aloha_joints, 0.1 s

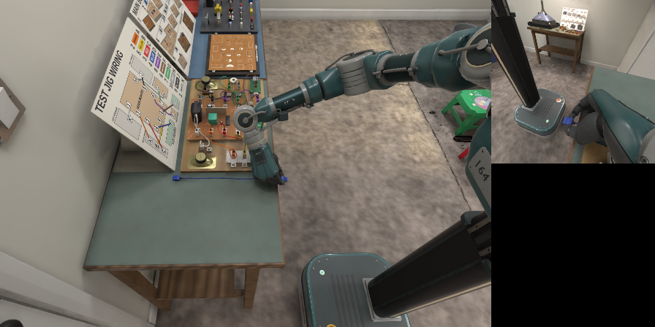R joints 22 47 -40 74 -86 92 107, 351 -260 782, -50 -4 -86, -1 100 -4, 3, tips 15 34 124, 16 60 126, 7 44 64, -10 42 57, -22 41 51. Torso joints 776. Base. Camera 484 217 1550, -3 -57 -82, -100 2 1
[0.388, 0.826, -0.694, 1.291, -1.501, 1.601, 1.869, 0.03, 0.015, 0.034, 0.124, 0.016, 0.060, 0.126, 0.007, 0.044, 0.064, -0.010, 0.042, 0.057, -0.022, 0.041, 0.051, 0.776, 0.000, 0.000, 0.000]

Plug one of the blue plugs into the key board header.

[0.388, 0.826, -0.694, 1.291, -1.501, 1.601, 1.869, 0.00, 0.017, 0.049, 0.119, 0.018, 0.046, 0.121, 0.007, 0.045, 0.063, -0.010, 0.042, 0.057, -0.021, 0.041, 0.052, 0.776, 0.000, 0.000, 0.000]
